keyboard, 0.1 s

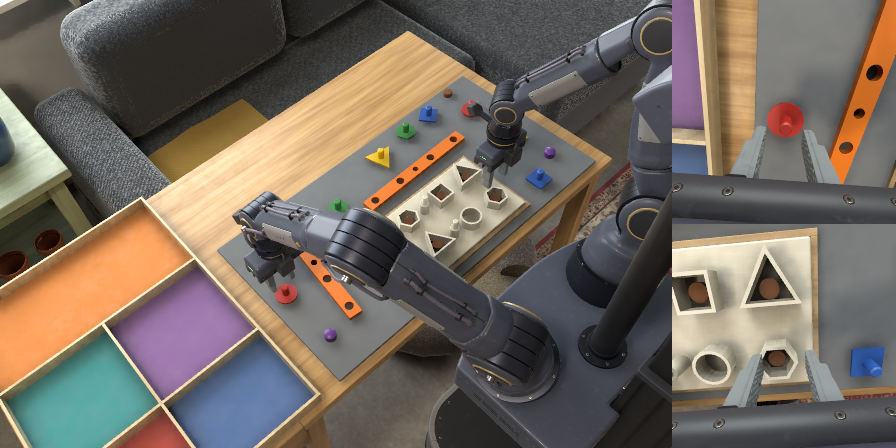R 273 1145 943, 0 100 0, 75 0 66, 42. L -198 1155 701, 0 100 0, 76 0 65, 36. Base. Camera 1233, -6 81 59, 100 7 0

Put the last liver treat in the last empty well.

R> a4 r1 w20
